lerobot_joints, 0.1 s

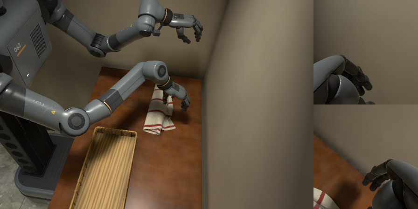R joints 56 12 -55 73 23 -76 60, 662 66 114, -4 0 -100, 100 7 -4, 63, tips 17 7 124, 27 87 125, 6 87 125, -16 86 122. L joints 36 14 -9 104 -12 -78 26, 696 228 343, 48 15 -86, -85 -14 -50, 21, tips 16 -28 123, 25 -65 125, 6 -65 124, -14 -66 121. Torso joints 677. Base. Camera 609 -643 943, -2 64 -77, 99 12 8
{"right_j1.pos": 55.7, "right_j2.pos": 12.1, "right_j3.pos": -55.0, "right_j4.pos": 73.3, "right_j5.pos": 22.7, "right_j6.pos": -75.5, "right_j7.pos": 59.5, "right_grip.pos": 66, "right_thumb_x.pos": 17.0, "right_thumb_y.pos": 7.1, "right_thumb_z.pos": 123.6, "right_index_x.pos": 27.2, "right_index_y.pos": 86.7, "right_index_z.pos": 125.0, "right_middle_x.pos": 5.6, "right_middle_y.pos": 87.2, "right_middle_z.pos": 125.1, "right_ring_x.pos": -16.1, "right_ring_y.pos": 85.8, "right_ring_z.pos": 121.5, "left_j1.pos": 36.4, "left_j2.pos": 13.6, "left_j3.pos": -8.7, "left_j4.pos": 104.3, "left_j5.pos": -12.0, "left_j6.pos": -77.9, "left_j7.pos": 25.8, "left_grip.pos": 21, "left_thumb_x.pos": 16.5, "left_thumb_y.pos": -27.9, "left_thumb_z.pos": 123.2, "left_index_x.pos": 25.1, "left_index_y.pos": -64.8, "left_index_z.pos": 125.0, "left_middle_x.pos": 5.6, "left_middle_y.pos": -65.2, "left_middle_z.pos": 124.3, "left_ring_x.pos": -14.2, "left_ring_y.pos": -65.5, "left_ring_z.pos": 121.1, "t1.pos": 677.0, "forward.pos": 0.0, "left.pos": 0.0, "turn_left.pos": 0.0}

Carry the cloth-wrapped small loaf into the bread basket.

{"right_j1.pos": 55.1, "right_j2.pos": 9.9, "right_j3.pos": -56.4, "right_j4.pos": 74.0, "right_j5.pos": 19.7, "right_j6.pos": -77.6, "right_j7.pos": 63.3, "right_grip.pos": 98, "right_thumb_x.pos": 17.0, "right_thumb_y.pos": -10.9, "right_thumb_z.pos": 122.6, "right_index_x.pos": 29.2, "right_index_y.pos": 103.7, "right_index_z.pos": 124.0, "right_middle_x.pos": 5.6, "right_middle_y.pos": 104.2, "right_middle_z.pos": 124.1, "right_ring_x.pos": -17.1, "right_ring_y.pos": 100.8, "right_ring_z.pos": 120.5, "left_j1.pos": 36.4, "left_j2.pos": 13.7, "left_j3.pos": -8.7, "left_j4.pos": 104.4, "left_j5.pos": -12.0, "left_j6.pos": -77.8, "left_j7.pos": 25.8, "left_grip.pos": 22, "left_thumb_x.pos": 16.6, "left_thumb_y.pos": -27.6, "left_thumb_z.pos": 122.9, "left_index_x.pos": 25.2, "left_index_y.pos": -64.7, "left_index_z.pos": 125.0, "left_middle_x.pos": 5.6, "left_middle_y.pos": -65.2, "left_middle_z.pos": 124.3, "left_ring_x.pos": -13.8, "left_ring_y.pos": -64.7, "left_ring_z.pos": 121.2, "t1.pos": 677.0, "forward.pos": 0.0, "left.pos": 0.0, "turn_left.pos": 0.0}
